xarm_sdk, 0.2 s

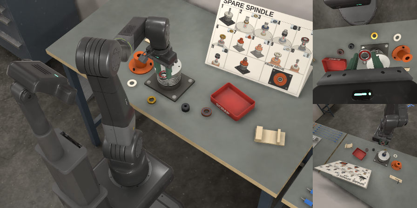R 377 73 179, 0 -1 -100, 1 100 -1, 40. Base. Camera -405 -671 1349, 43 45 -78, 64 -77 -9
arm.set_servo_cartesian([376.5, 72.6, 179.3, -179.6, 0.3, 179.6])
arm.set_gripper_position(313)
base.move(0.0, 0.0, 0.0)

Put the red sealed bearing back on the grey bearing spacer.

arm.set_servo_cartesian([410.7, 93.8, 223.1, -179.7, 0.1, 179.7])
arm.set_gripper_position(241)
